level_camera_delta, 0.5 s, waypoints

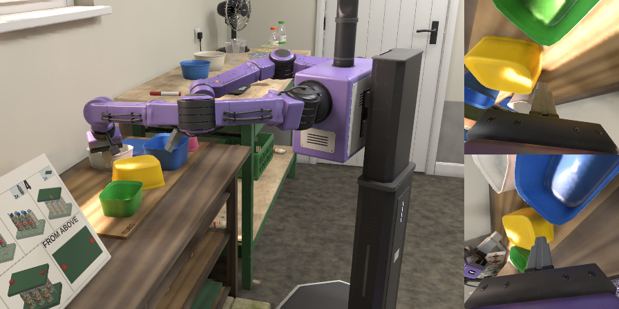R -211 552 1546, -52 81 -26, 72 59 38, 0. L -390 560 1440, -9 90 43, -94 7 -35, 0. Base. Camera 1411, 0 35 94, 100 1 0

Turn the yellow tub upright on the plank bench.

R494521495498502501501 L500510498500499500500 B500500500
